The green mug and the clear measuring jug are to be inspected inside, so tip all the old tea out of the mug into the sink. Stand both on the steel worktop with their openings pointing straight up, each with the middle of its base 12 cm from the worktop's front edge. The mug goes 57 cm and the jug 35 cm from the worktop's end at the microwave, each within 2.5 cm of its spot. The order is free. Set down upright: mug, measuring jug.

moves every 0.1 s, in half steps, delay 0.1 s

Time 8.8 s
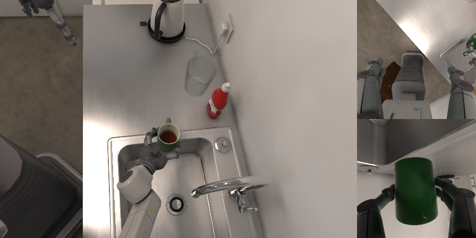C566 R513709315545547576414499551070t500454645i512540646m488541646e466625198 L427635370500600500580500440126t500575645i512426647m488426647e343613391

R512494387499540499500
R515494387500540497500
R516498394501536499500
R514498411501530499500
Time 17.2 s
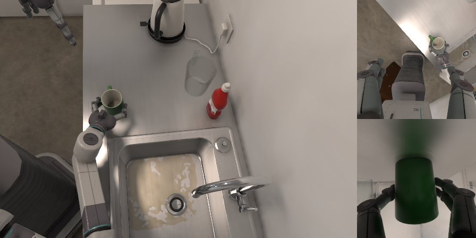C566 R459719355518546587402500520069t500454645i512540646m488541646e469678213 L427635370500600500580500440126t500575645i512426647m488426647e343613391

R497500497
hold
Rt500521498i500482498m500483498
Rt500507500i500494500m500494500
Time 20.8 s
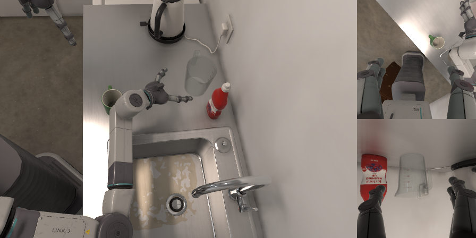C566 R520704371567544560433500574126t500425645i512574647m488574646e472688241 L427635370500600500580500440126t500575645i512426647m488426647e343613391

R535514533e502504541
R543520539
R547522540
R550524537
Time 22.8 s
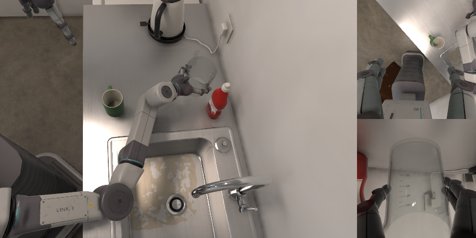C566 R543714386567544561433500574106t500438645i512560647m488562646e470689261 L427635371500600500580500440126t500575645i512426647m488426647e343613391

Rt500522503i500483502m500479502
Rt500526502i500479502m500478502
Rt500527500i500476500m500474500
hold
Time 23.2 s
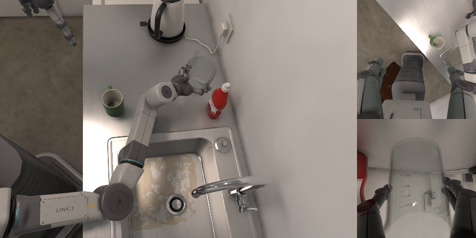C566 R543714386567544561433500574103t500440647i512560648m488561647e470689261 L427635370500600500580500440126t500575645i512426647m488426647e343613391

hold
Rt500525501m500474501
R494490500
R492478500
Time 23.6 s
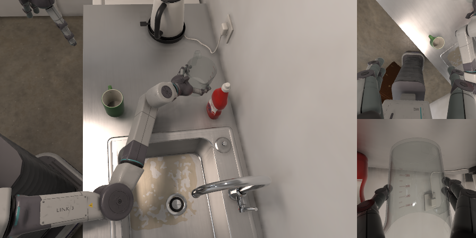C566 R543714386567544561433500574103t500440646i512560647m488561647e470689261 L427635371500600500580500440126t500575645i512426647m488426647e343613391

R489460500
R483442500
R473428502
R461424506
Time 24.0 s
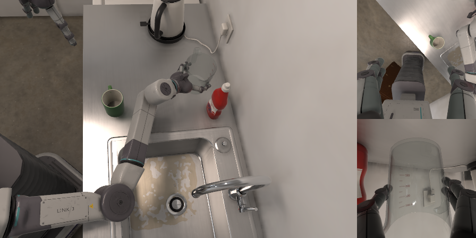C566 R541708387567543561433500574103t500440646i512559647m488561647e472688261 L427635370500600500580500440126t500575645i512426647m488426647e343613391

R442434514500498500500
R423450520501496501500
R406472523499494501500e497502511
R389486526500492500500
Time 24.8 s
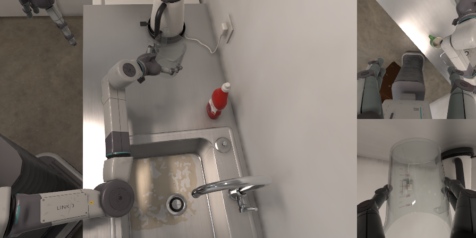C566 R507694395562544565428500569102t500440646i512559647m488561647e470689264 L427635370500600500580500440126t500575645i512426647m488426647e343613391

R375496529500490500500
R376496528500492500500e474516542
R379498528500492500500
R380498529500492500500
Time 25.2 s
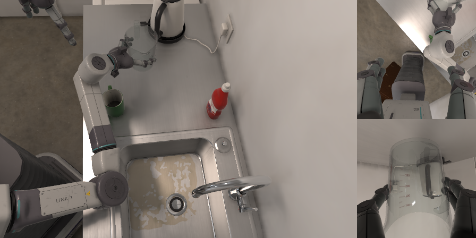C566 R481694401557544569423500564102t500440646i512559647m488561647e465693271 L427635371500600500580500440126t500575645i512426647m488426647e343613391

R386510526500492500500
R400522520501494499500
R422540514501494501500
R448550511
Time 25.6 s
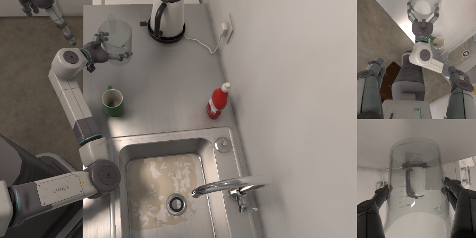C566 R458697407554544572420500560102t500440646i512559647m488561647e458698279 L426635371500600500580500440126t500575645i512426647m488426647e343613391

R469548506500498500500
R480538503
R490520502
hold
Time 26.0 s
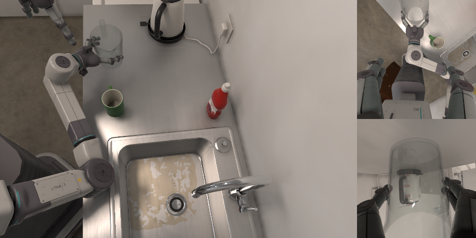C566 R451707409553544573419500559102t500440646i512559647m488561647e453702280 L427635371500600500580500440126t500575645i512426647m488426647e343613391

hold
hold
hold
hold
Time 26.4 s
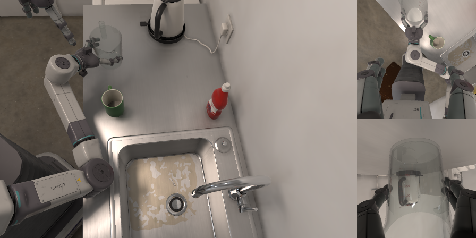C566 R450708409552544573419499559102t500440646i512559647m488561647e453702280 L426635371500600500580500440126t500575645i512426647m488426647e343613391

R500498497
hold
hold
hold
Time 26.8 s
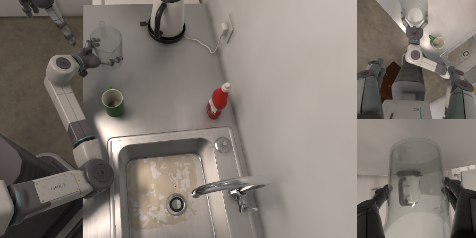C566 R450708409552544573419500559102t500440646i512559647m488561647e453702279 L426635371500600500580500440126t500575645i512426647m488426647e343613391

R499500499
R499506499
R499514499
R499518499
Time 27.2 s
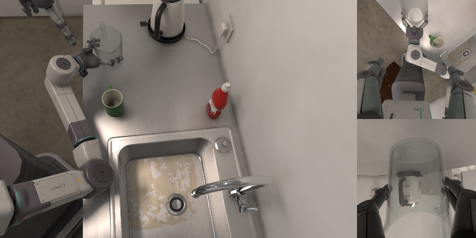C566 R450709409552544573419499559102t500440646i512559647m488561647e453702279 L426635371500600500580500440126t500575645i512426647m488426647e343613391

R499520499
R497518497e501500499
R497510497501500499500
R499502499
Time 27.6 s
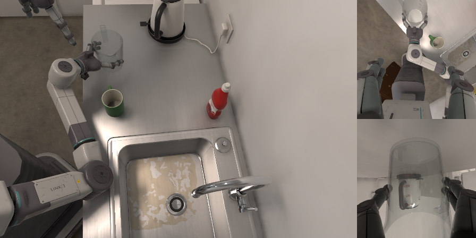C566 R450714409552544573419499559102t500440646i512559647m488561647e452703278 L427635371500600500580500440126t500575645i512426647m488426647e343613391

hold
R499498499
hold
hold
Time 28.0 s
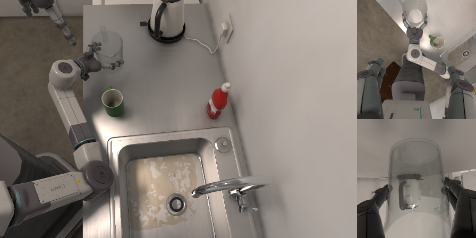C566 R450715409553543573419500559102t500440646i512559647m488561647e453703278 L426635371500600500580500440126t500575645i512426647m488426647e343613391

hold
Rt500519501i500482501m500480501
R499496499t500506501i500494501m500493501
Rt500499500i500501500m500501500
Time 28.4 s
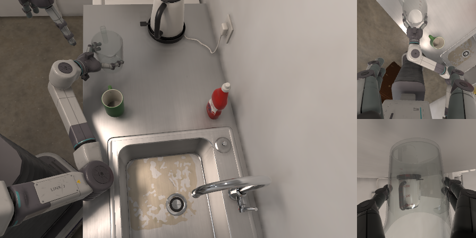C566 R450715409553543573419500559103t500440646i512560647m488561647e453703278 L426635371500600500580500440126t500575645i512426647m488426647e343613391

R499494499t500499500i500501500m500501500
Rt500499500i500502500m500502500
R497492497t500498500i500502500m500502500
R493490493t500494500i500505500m500505500
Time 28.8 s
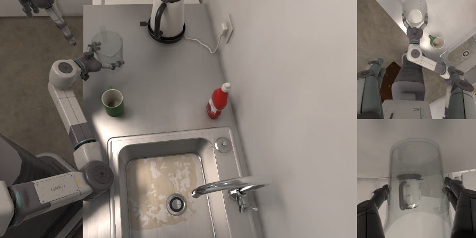C566 R451714409553543573419500559108t500438646i512562647m488563646e453703278 L427635371500600500580500440126t500575645i512426647m488426647e343613391

R490486487t500488500i500509500m500509500
R481476476t500492501i500509500
R474460464t500494500i500506500m500505500
R468448455
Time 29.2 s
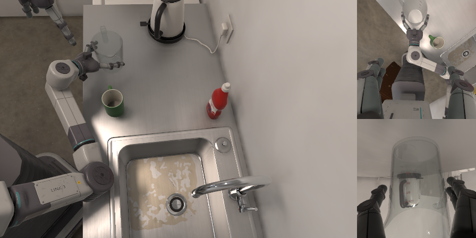C566 R449712406553543573419500559126t500427646i512571647m488572646e453703277 L426635371500600500580500440126t500575645i512426647m488426647e343613391

R464442451
R461438448
R462440450
R465444453
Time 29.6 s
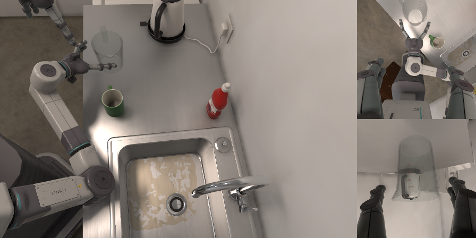C566 R442701396552543573419499558126t500425646i512574647m488574646e454703274 L426635371500600500580500440126t500575645i512426647m488426647e343613391

R470452460e504494504
R477462472
R487476485
R491488492
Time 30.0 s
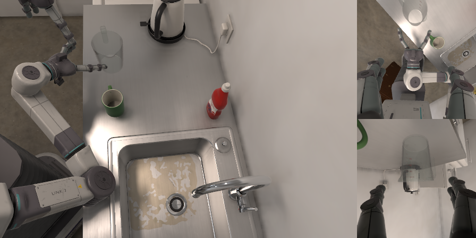C566 R436691388553543573419500559126t500425646i512574647m488574646e455703274 L426635371500600500580500440126t500575645i512426647m488426647e343613391

R496494496
hold
hold
hold
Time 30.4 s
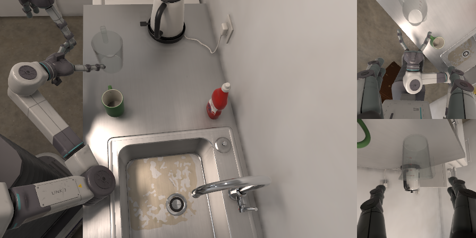C566 R435690387553543573419500559126t500425646i512574647m488574646e455703274 L427635371500600500580500440126t500575645i512426647m488426647e343613391

hold
R497498500
hold
hold
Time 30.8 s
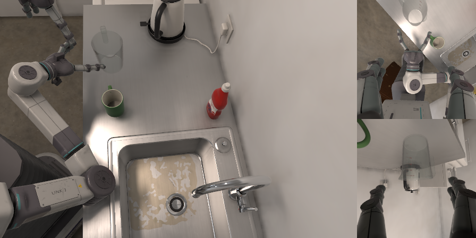C566 R435690387553543573419500559126t500425646i512574647m488574646e455703275 L427635371500600500580500440126t500575645i512426647m488426647e343613391

hold
hold
hold
hold
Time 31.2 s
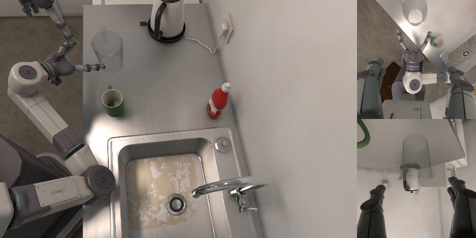C566 R435690387553543573419500559126t500425646i512574647m488574646e454703275 L426635371500600500580500440126t500575645i512426647m488426647e343613391

hold
hold
hold
hold
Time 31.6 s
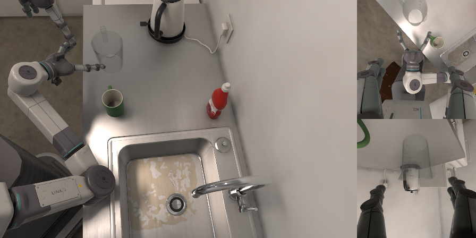C566 R435690387553543573419500559126t500425646i512574647m488574646e454703275 L426635371500600500580500440126t500575645i512426647m488426647e343613391

hold
hold
hold
hold
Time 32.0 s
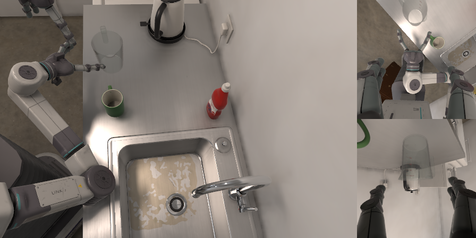C566 R435690387553543573419500559126t500425646i512574647m488574646e454703275 L426635371500600500580500440126t500575645i512426647m488426647e343613391

hold
hold
hold
hold
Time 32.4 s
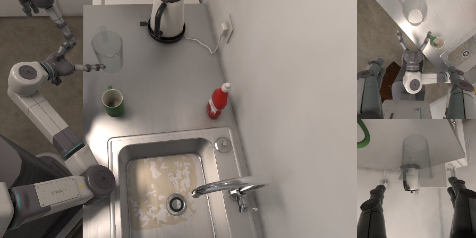C566 R435690387553543573419500559126t500425646i512574647m488574646e454703275 L426635371500600500580500440126t500575645i512426647m488426647e343613391

done
